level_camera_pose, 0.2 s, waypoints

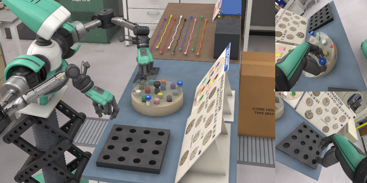R -166 858 1257, 0 100 0, 98 0 -19, 31, tips 15 24 124, 23 70 125, 6 70 125, -10 40 66, -22 39 59. L -24 943 1714, 0 100 2, -10 -2 99, 29, tips 15 -25 124, 24 -69 125, 6 -69 125, -10 -41 58, -22 -40 53. Base. Camera 1039, -3 52 86, 100 5 0
R458715564500600500598500481031t500500500i500500500m500500500r500500500l500500500 L494736679500600502490498599029t500500500i500500500m500500500r500500500l500500500 B500500500

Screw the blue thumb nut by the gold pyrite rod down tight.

R458715564500600500598500481030 L494736678500600501446500584031t500501500i500499500m500499500r500501504l501502503
